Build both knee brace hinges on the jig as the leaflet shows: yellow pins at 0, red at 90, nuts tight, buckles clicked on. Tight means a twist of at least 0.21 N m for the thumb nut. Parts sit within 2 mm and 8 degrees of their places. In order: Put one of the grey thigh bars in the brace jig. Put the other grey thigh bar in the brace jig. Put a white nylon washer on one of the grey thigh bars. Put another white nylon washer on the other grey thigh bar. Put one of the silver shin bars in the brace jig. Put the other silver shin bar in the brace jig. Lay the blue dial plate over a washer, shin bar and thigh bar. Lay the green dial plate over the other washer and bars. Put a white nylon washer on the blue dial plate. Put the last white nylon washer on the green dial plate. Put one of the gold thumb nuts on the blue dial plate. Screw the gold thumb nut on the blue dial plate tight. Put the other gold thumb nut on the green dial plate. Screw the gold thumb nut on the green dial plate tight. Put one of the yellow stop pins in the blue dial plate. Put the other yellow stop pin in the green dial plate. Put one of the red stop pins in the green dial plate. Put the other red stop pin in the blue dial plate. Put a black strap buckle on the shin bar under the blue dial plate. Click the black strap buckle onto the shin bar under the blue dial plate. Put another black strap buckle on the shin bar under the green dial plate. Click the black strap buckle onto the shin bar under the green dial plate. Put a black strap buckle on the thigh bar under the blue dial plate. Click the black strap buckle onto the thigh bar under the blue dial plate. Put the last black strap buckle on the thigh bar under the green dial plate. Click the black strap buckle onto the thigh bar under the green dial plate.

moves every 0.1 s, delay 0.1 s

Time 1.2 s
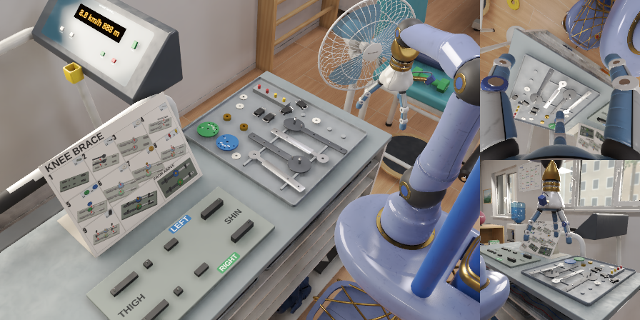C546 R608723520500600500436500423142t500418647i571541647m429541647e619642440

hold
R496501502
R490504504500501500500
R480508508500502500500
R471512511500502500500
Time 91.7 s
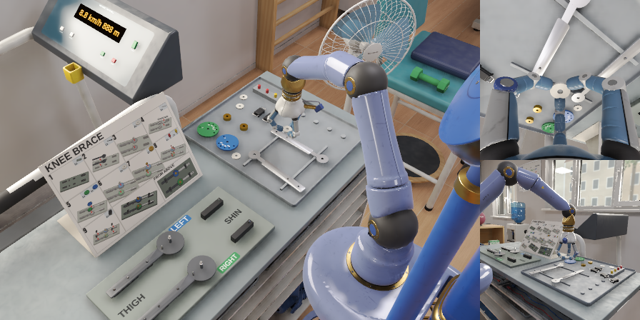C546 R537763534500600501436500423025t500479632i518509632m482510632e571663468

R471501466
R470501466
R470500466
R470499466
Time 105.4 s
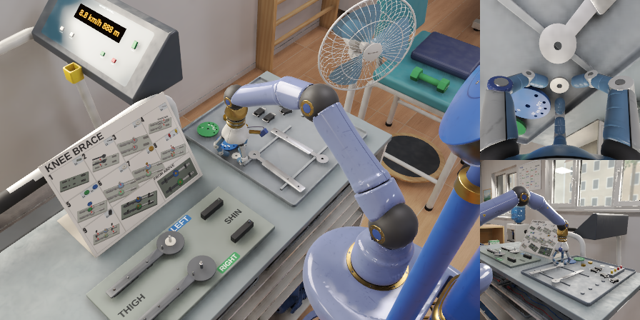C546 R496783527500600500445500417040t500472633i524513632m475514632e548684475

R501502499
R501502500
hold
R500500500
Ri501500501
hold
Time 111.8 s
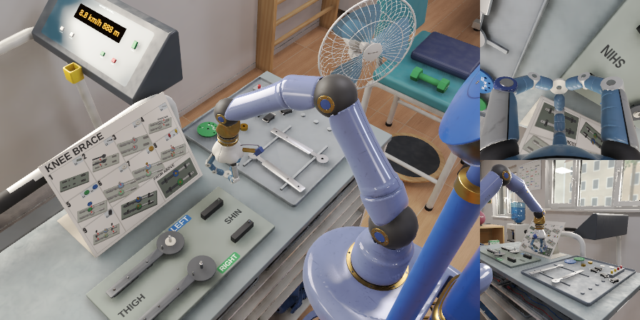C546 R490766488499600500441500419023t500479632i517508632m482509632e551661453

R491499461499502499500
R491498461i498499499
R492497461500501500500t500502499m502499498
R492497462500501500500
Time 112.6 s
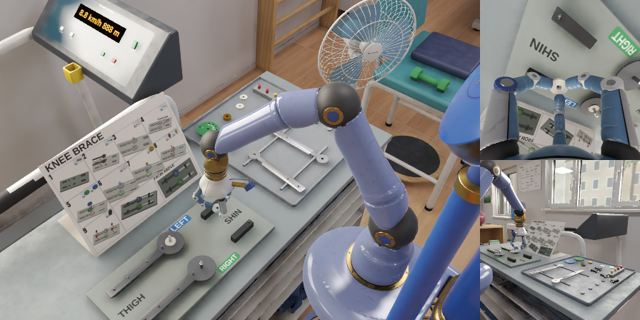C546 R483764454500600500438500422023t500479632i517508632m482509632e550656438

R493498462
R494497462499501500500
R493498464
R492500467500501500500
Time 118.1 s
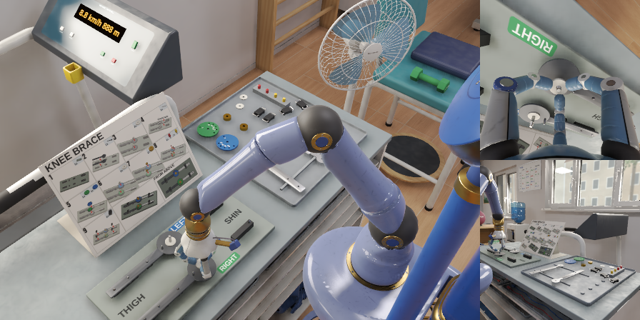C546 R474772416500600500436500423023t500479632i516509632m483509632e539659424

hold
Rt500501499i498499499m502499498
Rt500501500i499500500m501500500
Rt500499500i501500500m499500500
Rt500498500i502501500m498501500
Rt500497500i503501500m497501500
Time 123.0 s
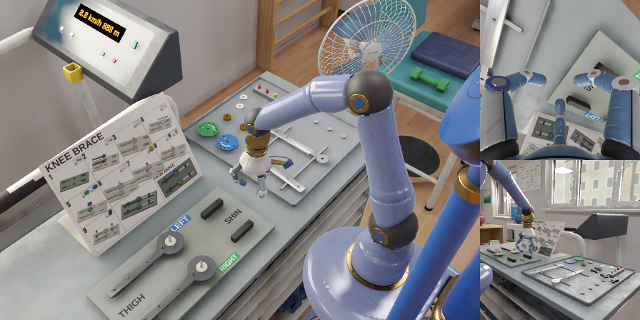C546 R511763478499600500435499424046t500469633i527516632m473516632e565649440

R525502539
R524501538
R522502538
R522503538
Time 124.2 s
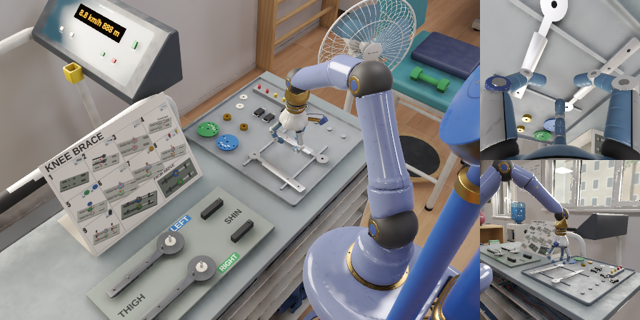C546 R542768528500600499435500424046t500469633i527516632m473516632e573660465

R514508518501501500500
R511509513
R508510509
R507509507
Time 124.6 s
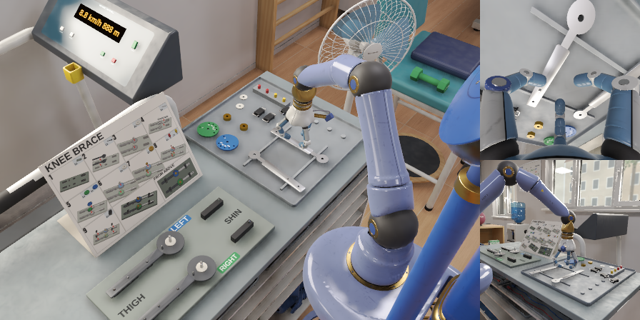C546 R548772535500600499434500425046t500469633i527516632m473516632e575665471

R506507506
R504505504
hold
hold
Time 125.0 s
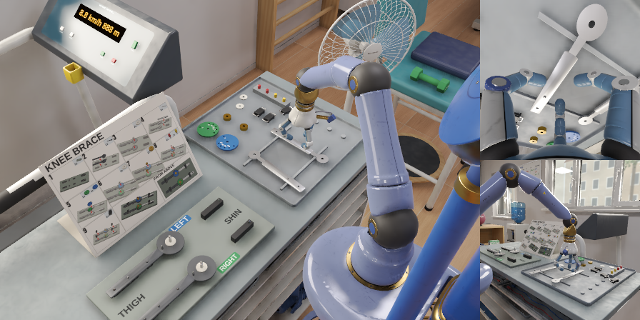C546 R550774537500600500434500425046t500469633i527516632m473516632e575667473

hold
R500500500
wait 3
R500501500
R500503499
R500505499
R500505499
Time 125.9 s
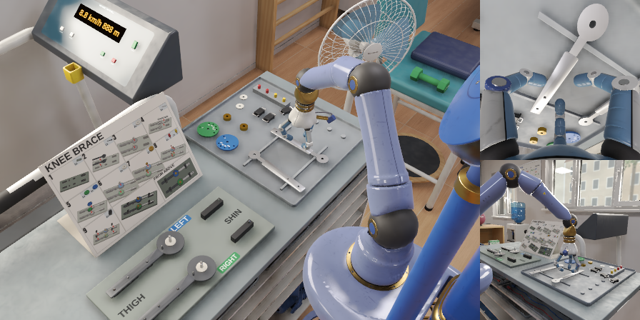C546 R550775537500600500434500425046t500469633i527516632m473516632e575667474

R500505499
R499506499
R499506499
R500505499
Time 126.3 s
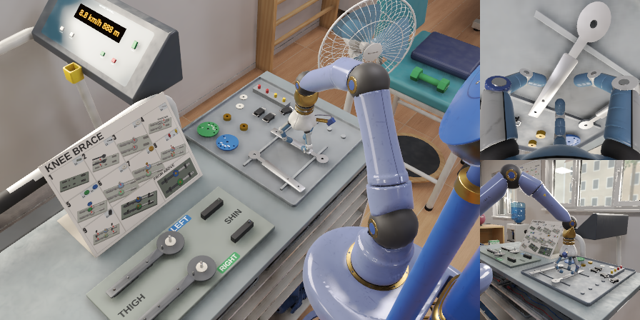C546 R550778537500600500434500425046t500469633i527516632m473516632e575668474

R500505499
R500505500
R500505500
R500505500
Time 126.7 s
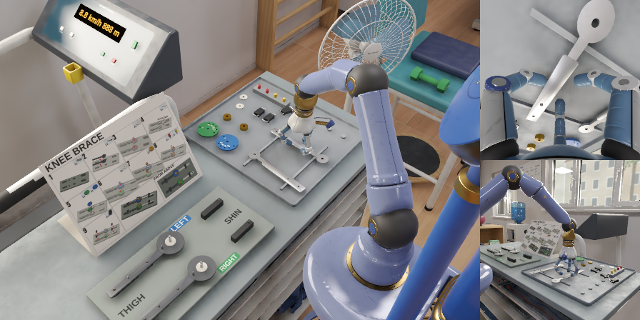C546 R550780537500600500434500425046t500469633i527516632m473516632e575669475

R500505500
R500505500
R500505500
R500504500
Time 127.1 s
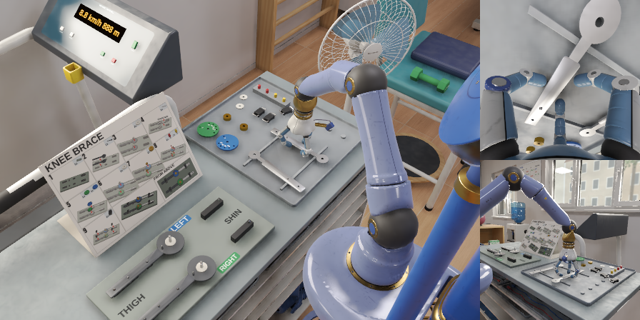C546 R550782537500600500434500425046t500469633i527516632m473516632e574670476

R500502500
R500501500
hold
hold
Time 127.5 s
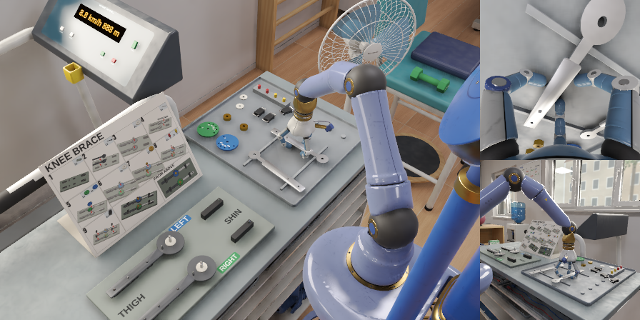C546 R550784537500600500434500425046t500469633i527516632m473516632e574671477

Rt500499500
Rt500504500i496498500m504498500
hold
Ri496498500m504498500
Rt500505500i496497500m504497500
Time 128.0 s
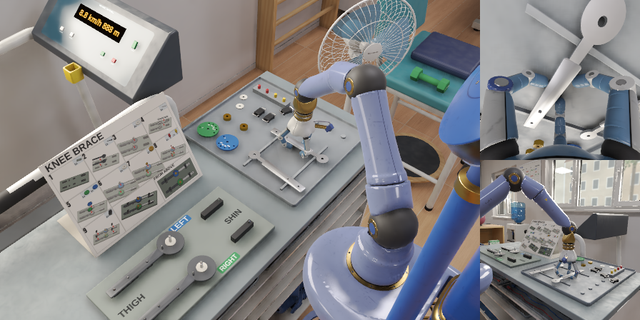C546 R550784537500600500434500425040t500472633i524514632m476514632e574671477

Rt500505500i496497500m504497500
Rt500500499i496497500m504497500
R500500500t500499499i495497500m499500500
hold
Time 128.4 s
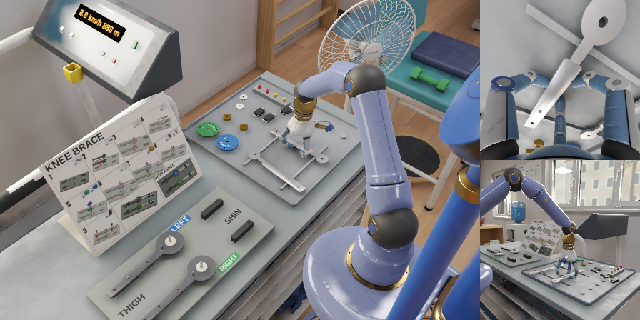C546 R550784537500600500434500425034t500473633i521512633m479512633e574671477

Rt500501499i499499499m501499499
Rt500506498i496497497m507496497
Rt500509496i492494494m511493494
Rt500510495i490493492m512493493
Ri492493494m508493495
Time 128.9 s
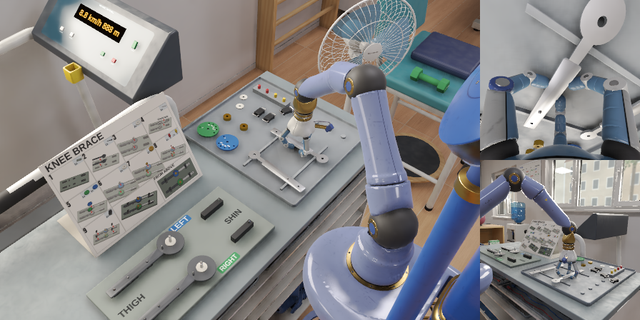C546 R550784537500600500434500425029t500474633i517511632m483511631e574671477

Rt500510495i492493495m507494495
Ri494494497m506494497
Rm505494497
hold
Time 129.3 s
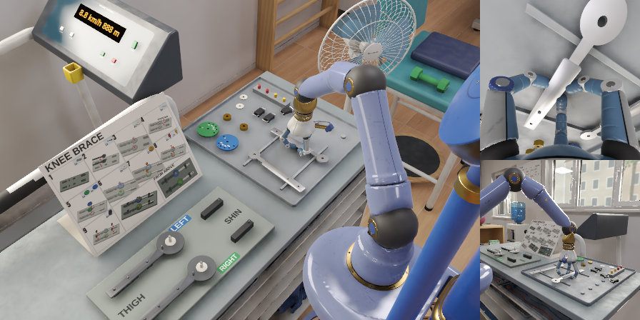C546 R550784537500600500434500425023t500474633i512510629m488511629e574671477

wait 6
R500499500
R501497500
R501496500
R500495500
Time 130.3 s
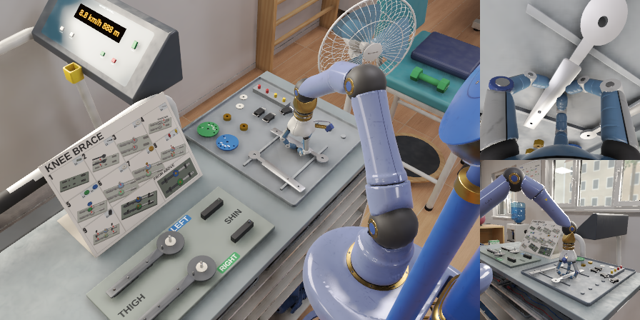C546 R550783537500600500434500425022t500474633i512511629m488511629e574670476

R499493500
R499491499
R500489498
R500488498
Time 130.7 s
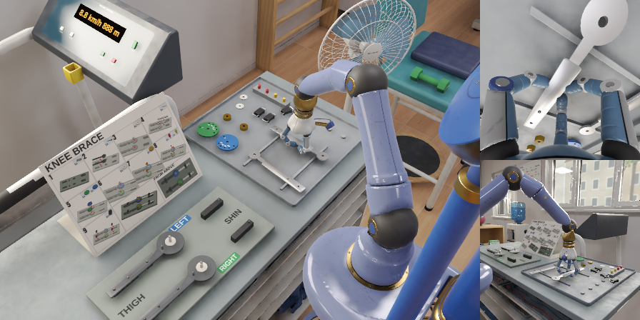C546 R550780537500600500434500425022t500474633i512511629m488511629e575669475

R499488499
R498489499
R498490499
R499493499
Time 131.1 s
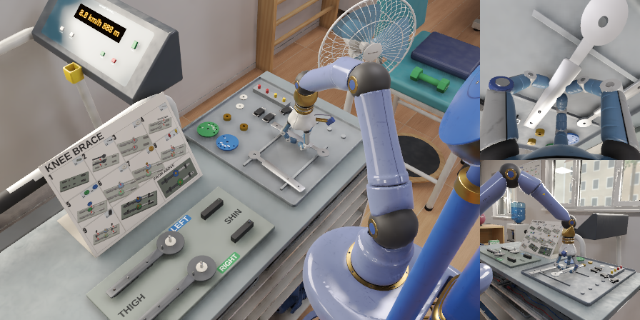C546 R549776536500600500434500425022t500474633i512511629m488511629e575667473

hold
R500499500
hold
hold
R496498495500503500500
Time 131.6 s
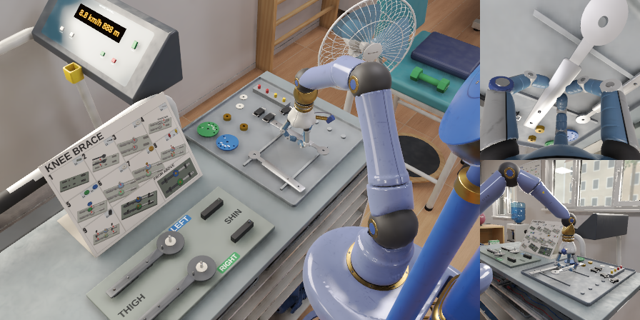C546 R549774536500600500434500425022t500474633i512511629m488511629e575666472

R490495491500505500500
R484492486500508500500
R480490483500510500500
R476489478500511500500e486490483
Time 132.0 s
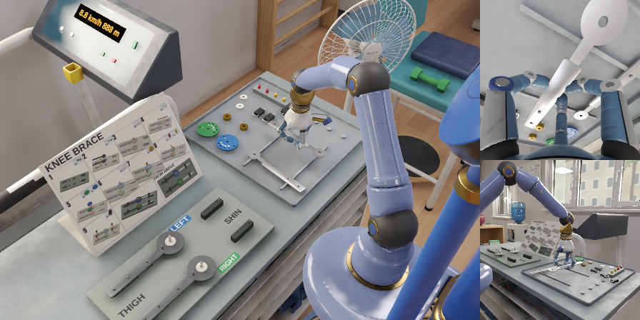C546 R545772532500600500429500430022t500474633i512511629m488511629e573664470

R473488476500512500500
R472489476500513500500
R471490476500514500500
R472492475499514500500
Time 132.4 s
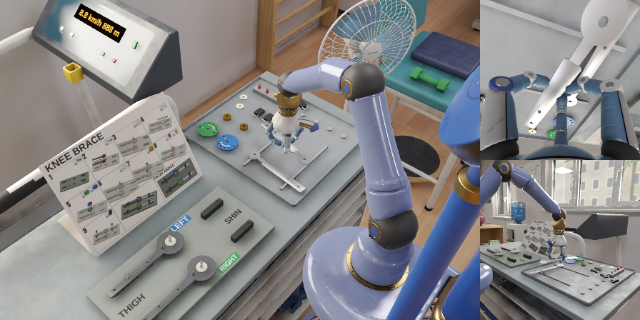C546 R534767522500600501417501444022t500474633i511511629m488511629e567660462

R472495474499514500500
R473498474500515499500
R473500474500516499500
R474500474500516499500
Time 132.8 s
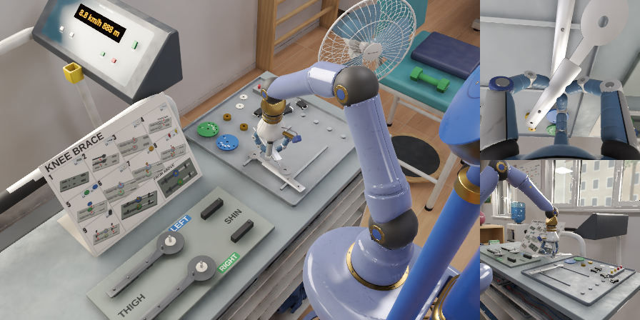C546 R522765511501600500407501464022t500474633i511511629m488511629e562657455

R474500475499516499500
R474499474499516499500
R474499473500516499500
R474498473500515499500
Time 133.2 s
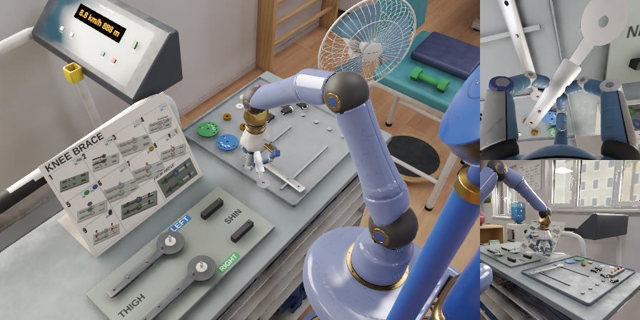C546 R511765500503600499401503488022t500474633i511511629m488511629e556657450

R473498473500515499500
R473499473500515499500
R473500472499516499500
R473500472499516499500
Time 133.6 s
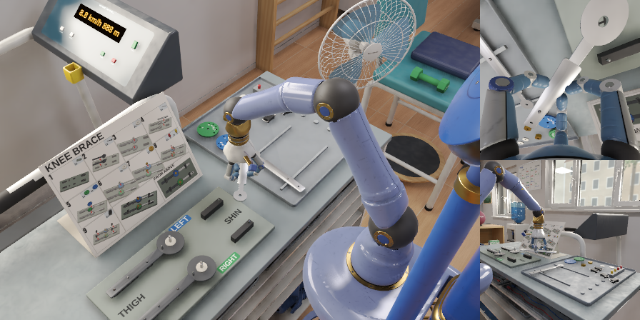C546 R499765488505600499401505511022t500474633i511511629m488511629e549658444

R473500474500516499500
R474500474500515499500
R474499474500515499500
R474499475500515499500
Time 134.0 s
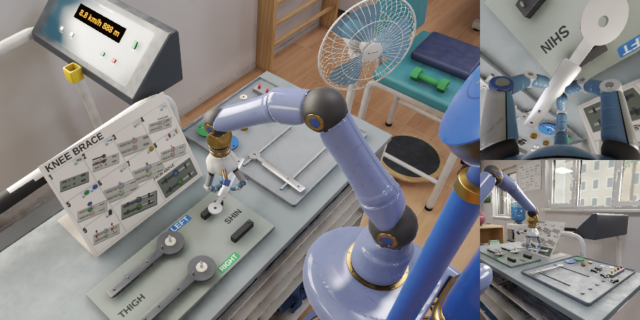C546 R488765476506600497407507535022t500474633i511510629m488511629e543660439

R474501475500515499500
R476501477500514500500
R479501479500512500500
R483503483500508500500
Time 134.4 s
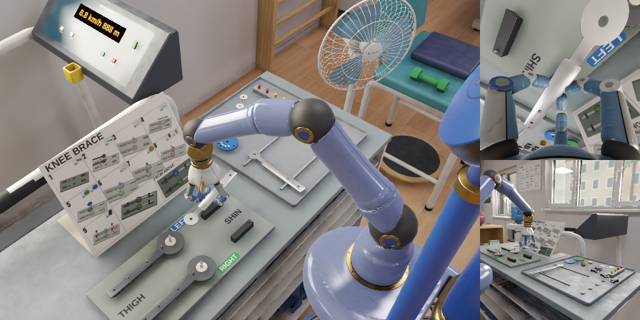C546 R477765464507600496417508555022t500474633i511510629m488511629e536664434

R485505486499506500500
R487505488499504500500
R489504490500503500500
R490504492500502501500
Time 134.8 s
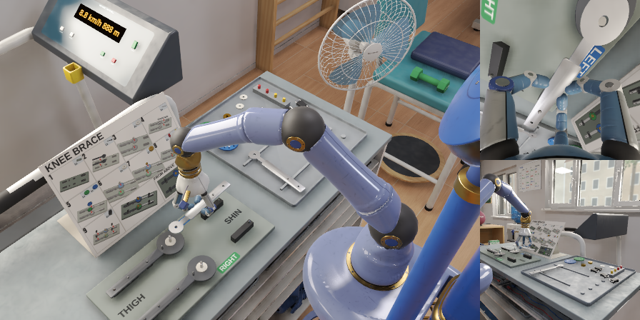C546 R470767458508600495423509563022t500474633i511510629m488511629e532667432

R493505494500502501500
R496504497
R498504498
R499503499
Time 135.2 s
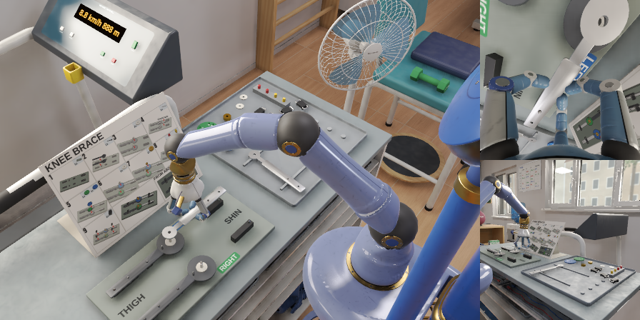C546 R467769455507600495425509566022t500474633i511510629m488511629e529669431

R500502500
hold
hold
hold
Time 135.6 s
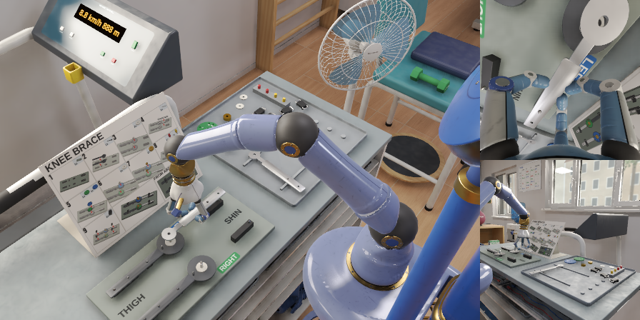C546 R467770455507600495425508566022t500474633i511510629m488511629e529670431

R500501500500500499500
R501502501498501498500
R501503501498501498500
R502504501499500499500
hold
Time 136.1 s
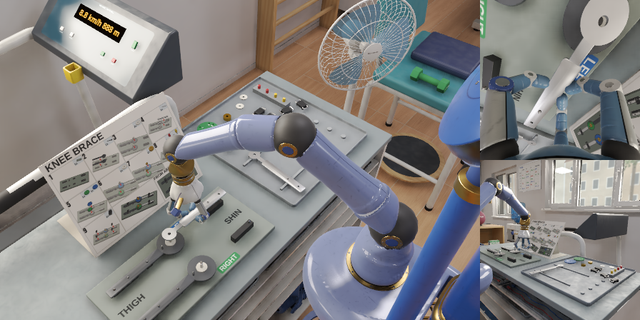C546 R467771455509599493426511566022t500474633i511510629m488511629e528671432

hold
R500500500
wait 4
R499499499
hold
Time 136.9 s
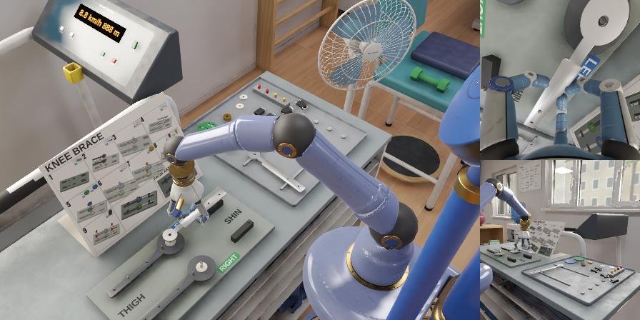C546 R467772455509599493426512566022t500474633i511510629m488511629e528672432

hold
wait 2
R500500499
hold
R500501500
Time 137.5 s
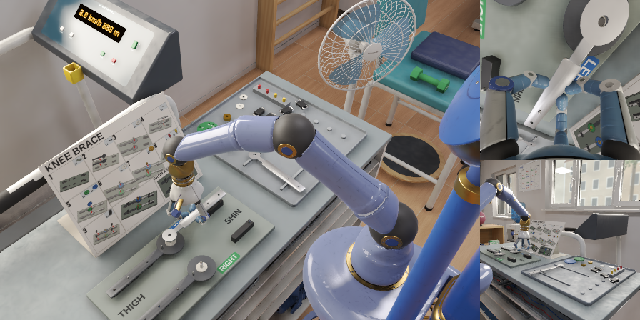C546 R467772455509599493426512566022t500474633i511510629m488511629e528672432

R500502500
R500502500
R500502501
R500502501
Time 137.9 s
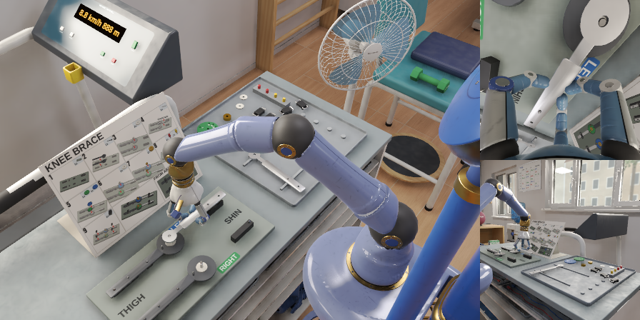C546 R467773454509599493426512566022t500474633i511510629m488511629e527672432

R500503500
R500503500
R500503500
R501502500
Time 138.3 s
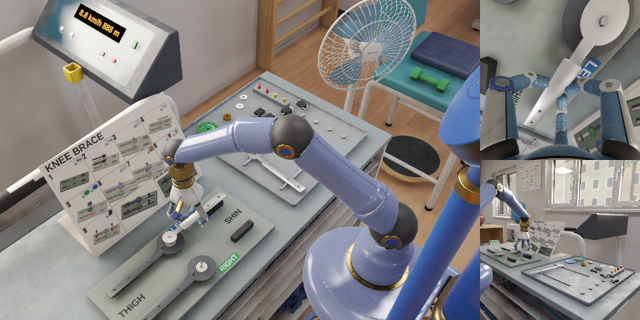C546 R467774455509599493426512566022t500474633i511510629m488511629e527673432

R501502499
R500502499
hold
hold
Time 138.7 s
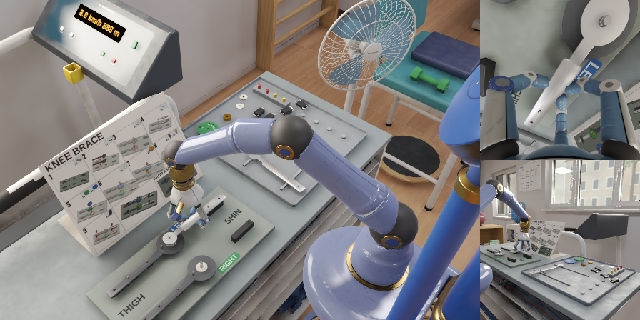C546 R467776454509599493426512566022t500474633i511510629m488511629e526673432

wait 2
R500500500
R500501500
R500502500
R500502500
R500502501
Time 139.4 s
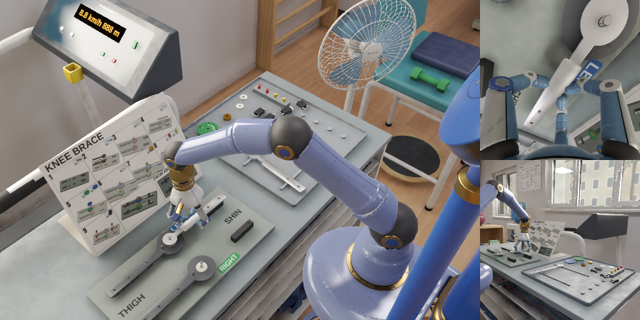C546 R467776454509599493426512566021t500474633i510510629m488511629e526673433

R500503501
R500503500
R501502500
R501502500
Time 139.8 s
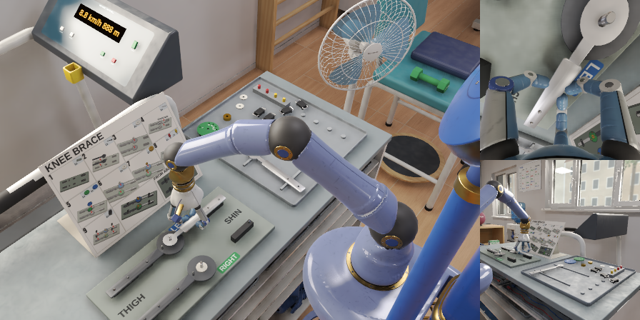C546 R467777455509599493426512566021t500474633i510510629m489511629e526674433

R500502500
R500503500
R500499500
hold
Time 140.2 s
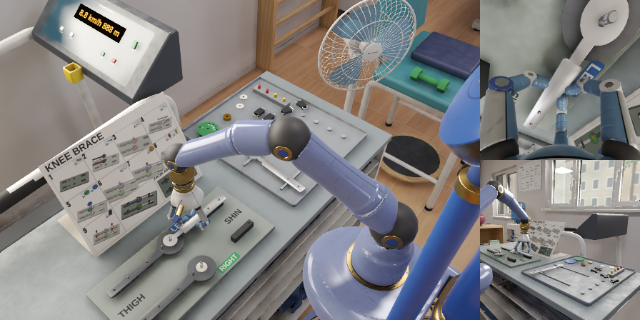C546 R467778455509599493426511566021t500474633i510510629m489510629e526674433

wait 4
R500500500t500509495i497495497m503495497
Rt500505498i503499500m497498500
Rt500498501i512504503m489503503
Rt500495500i515506504m485505504
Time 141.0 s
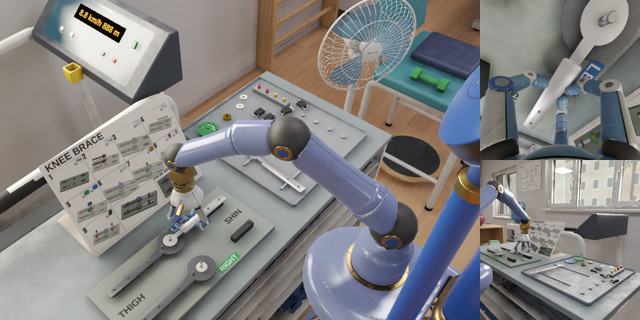C546 R467778455509599493426512566022t500474633i511511629m488511629e526674433

Ri515505504m485505504
Rt500496500i510503502m490503502
Rt500499499i504500500m497501500
hold
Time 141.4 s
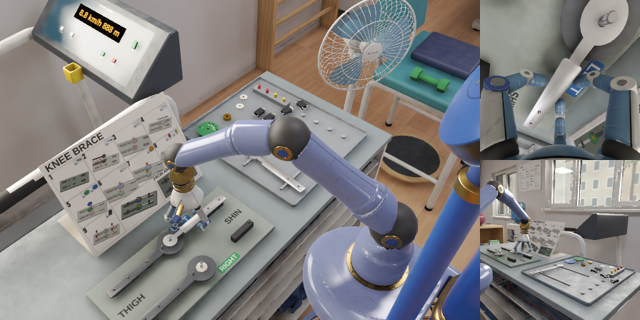C546 R467778455509599493426512566046t500469633i526516633m473516633e526674433

Rt500501500i499499500
Ri499500500m501500500
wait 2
R500498500
R500497500
R500495501
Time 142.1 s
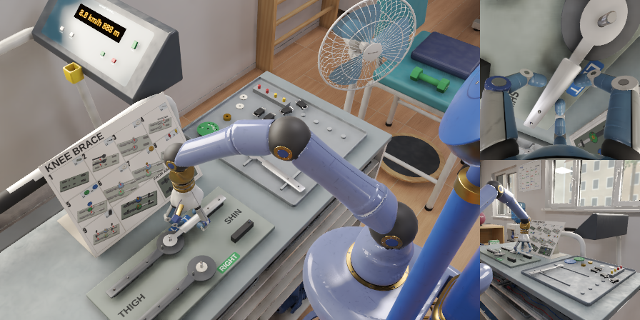C546 R467777455509599493426512566046t500469633i527516633m473516633e526674433

R500493501
R501491501501501501500
R503490501501502501500
R506488501502505502500
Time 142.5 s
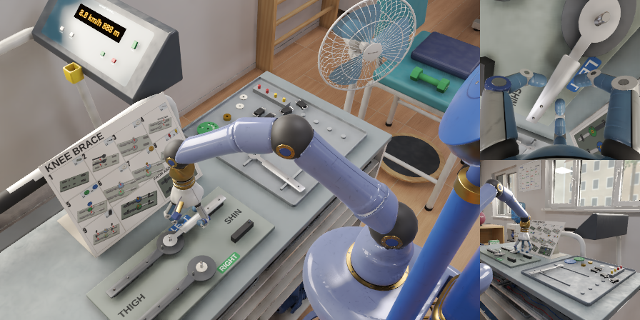C546 R467774455508599494426510567046t500469633i527516633m473516633e527673432

R508487502503507504500
R509486502504507504500
R508488503504506503500
R506491502503505503500
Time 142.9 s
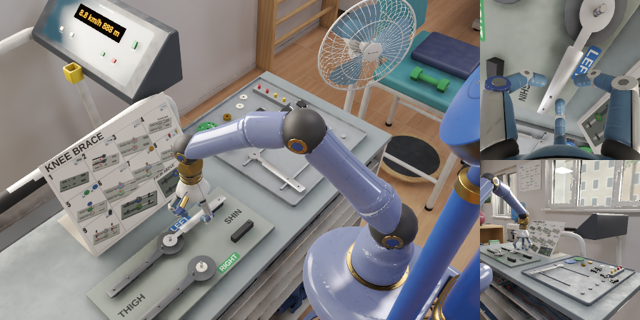C546 R470769456502600498433503574046t500469633i527516633m473516633e532666430

R505493501502504502500
hold
hold
hold
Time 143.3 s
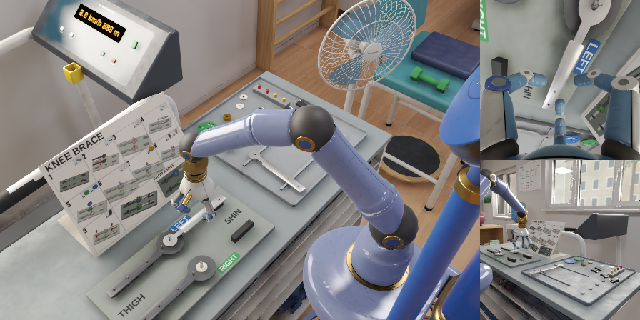C546 R472767456500600500436500577046t500469633i527516633m473516633e536663428

R504500504500503500500
R509500508500506500500
R514499512500510500500
R518499516500513500500
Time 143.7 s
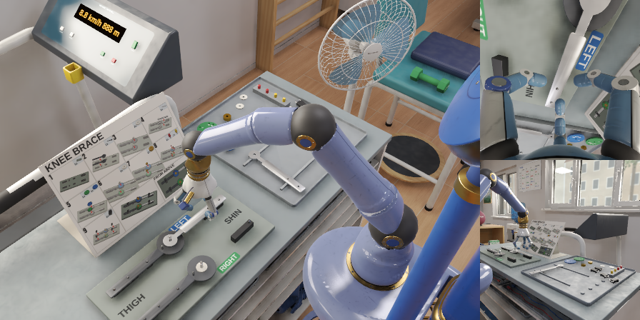C546 R475767459500600500441500581046t500469633i527516633m473516633e536662429

R521500519500515500500
R523501521500516500500
R523501522500517500500
R523501521500517500500
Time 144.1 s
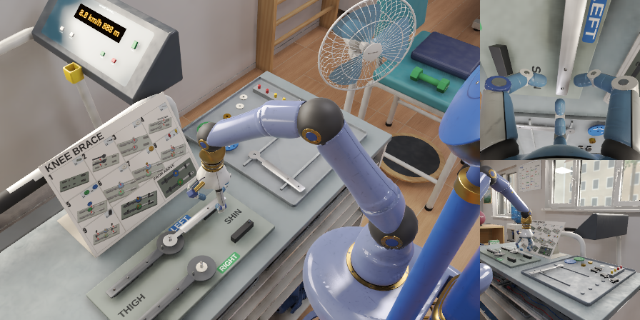C546 R484767467500600500461500592046t500469633i527516633m473516633e540660430

R523501520500517500500
R523500520500517500500
R522500520500516499500
R522500520500516499500
